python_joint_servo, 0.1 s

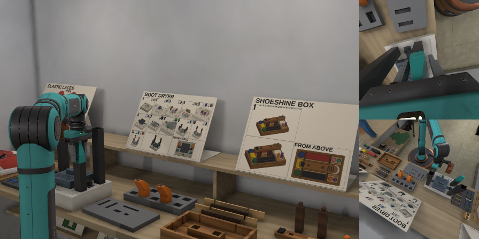R joints -18 1 96 0 83 -52, 639 191 987, 0 0 -100, -94 33 0, 48. Camera -790 -626 1461, 95 25 -19, 26 -97 0
arm.servo_j([-0.319, 0.019, 1.671, 0.001, 1.450, -0.913])
arm.gripper.move(0.048)

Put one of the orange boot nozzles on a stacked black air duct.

arm.servo_j([-0.318, 0.019, 1.667, 0.001, 1.453, -0.914])
